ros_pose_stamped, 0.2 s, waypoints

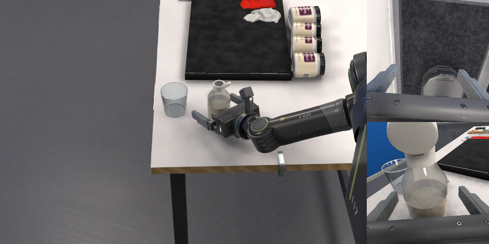R 332 -677 44, 53 -81 -26, -84 -55 0, 110. L 641 234 67, 0 0 -100, 0 -100 0, 110. Camera 377 527 1081, 2 -74 -67, -100 0 -3
right_pose: {position: {x: 0.3319, y: -0.6768, z: 0.0444}, orientation: {x: 0.697, y: -0.379, z: 0.535, w: 0.289}}
right_gripper: {position: 0.1100}
left_pose: {position: {x: 0.6406, y: 0.2338, z: 0.0668}, orientation: {x: -1.000, y: 0.000, z: 0.001, w: 0.001}}
left_gripper: {position: 0.1100}

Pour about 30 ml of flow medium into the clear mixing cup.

right_pose: {position: {x: 0.3325, y: -0.6768, z: 0.0444}, orientation: {x: 0.698, y: -0.382, z: 0.536, w: 0.282}}
right_gripper: {position: 0.1050}
left_pose: {position: {x: 0.6409, y: 0.2340, z: 0.0669}, orientation: {x: -1.000, y: -0.001, z: 0.001, w: 0.000}}
